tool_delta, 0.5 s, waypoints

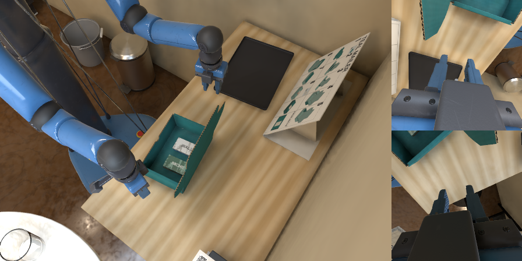R -200 898 290, 9 99 -4, 63 -9 -78, 34. L 18 898 645, 3 100 -2, -93 4 37, 34. Base. Camera 1912, -4 88 47, 100 4 0

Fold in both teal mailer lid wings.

R531572504513497461500 L512443501489499510500 B500500500
